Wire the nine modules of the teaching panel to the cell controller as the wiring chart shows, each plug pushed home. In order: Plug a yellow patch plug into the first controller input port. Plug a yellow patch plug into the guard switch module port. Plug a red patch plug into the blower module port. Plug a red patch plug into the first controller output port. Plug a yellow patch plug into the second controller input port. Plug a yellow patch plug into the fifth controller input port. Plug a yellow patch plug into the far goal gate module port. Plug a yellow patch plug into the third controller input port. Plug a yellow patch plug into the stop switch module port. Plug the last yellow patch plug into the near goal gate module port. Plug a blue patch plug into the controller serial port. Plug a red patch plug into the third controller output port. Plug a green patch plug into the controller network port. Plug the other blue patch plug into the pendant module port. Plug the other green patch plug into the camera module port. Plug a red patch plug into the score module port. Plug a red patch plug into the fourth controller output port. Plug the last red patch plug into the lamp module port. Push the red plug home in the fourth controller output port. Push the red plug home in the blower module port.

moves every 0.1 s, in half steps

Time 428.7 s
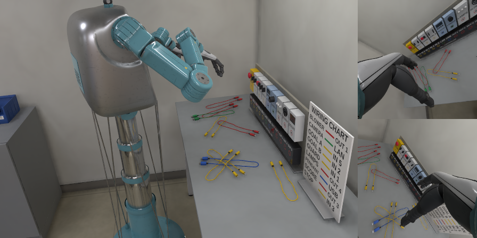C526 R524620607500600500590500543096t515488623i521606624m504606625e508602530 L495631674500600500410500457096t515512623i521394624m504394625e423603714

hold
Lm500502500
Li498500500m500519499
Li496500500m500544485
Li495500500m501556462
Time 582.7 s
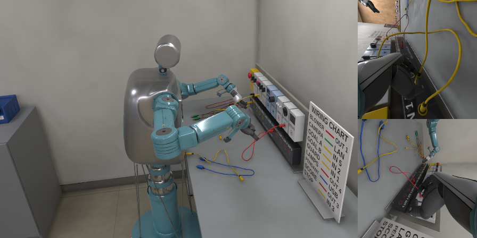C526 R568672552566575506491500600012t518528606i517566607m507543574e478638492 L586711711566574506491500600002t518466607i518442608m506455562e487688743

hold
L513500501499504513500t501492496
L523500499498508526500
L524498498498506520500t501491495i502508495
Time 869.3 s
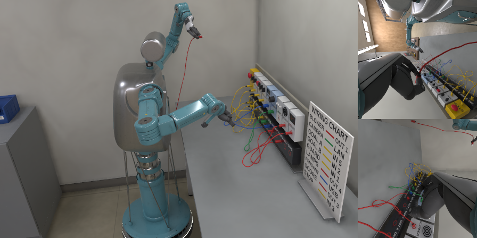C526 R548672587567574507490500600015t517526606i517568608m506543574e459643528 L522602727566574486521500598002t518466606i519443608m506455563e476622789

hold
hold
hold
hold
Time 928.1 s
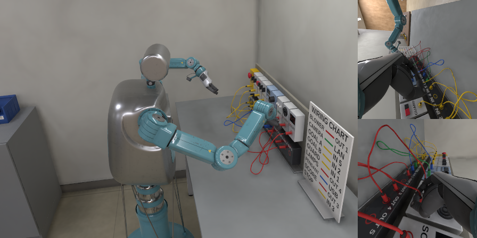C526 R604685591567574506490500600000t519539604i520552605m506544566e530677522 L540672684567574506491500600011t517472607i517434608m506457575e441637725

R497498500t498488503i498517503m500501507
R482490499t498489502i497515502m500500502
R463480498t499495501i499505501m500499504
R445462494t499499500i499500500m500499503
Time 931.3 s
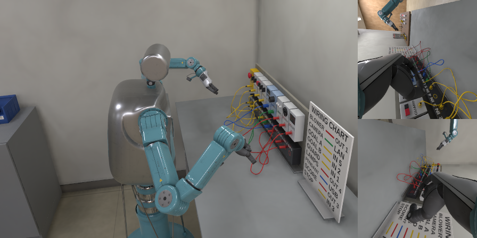C526 R556672513567574506490500600030t516516607i516578608m506543574e479680467 L540672684566574506491500600011t517472607i517434608m506457575e441637725

done
